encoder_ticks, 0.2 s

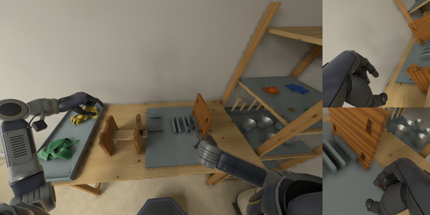R joints 70 51 -113 133 6 -108 125, 375 -229 951, 30 17 -94, 45 -89 -2, 18, tips 15 24 124, 15 70 126, 6 43 74, -10 40 66, -21 39 59. L joints 59 48 -31 96 88 -89 -40, 499 267 1135, 32 -39 -86, -55 66 -51, 22, tips 15 -21 125, 15 -72 125, 6 -43 74, -10 -40 66, -21 -40 59. Torso joints 630. Base. Camera 115 -6 1495, 72 -6 -69, -8 -100 0
2850,2631,767,3560,2117,819,3469,18,15,24,124,15,70,126,6,43,74,-10,40,66,-21,39,59,2719,2589,1697,3140,3048,1039,1596,22,15,-21,125,15,-72,125,6,-43,74,-10,-40,66,-21,-40,59,630,0,0,2048

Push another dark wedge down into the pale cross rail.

2913,2642,739,3542,2118,800,3488,18,15,24,124,16,70,126,6,43,74,-10,40,66,-21,39,59,2719,2589,1697,3140,3047,1040,1596,22,15,-21,124,15,-71,125,6,-43,74,-10,-40,66,-21,-40,58,630,0,0,2048
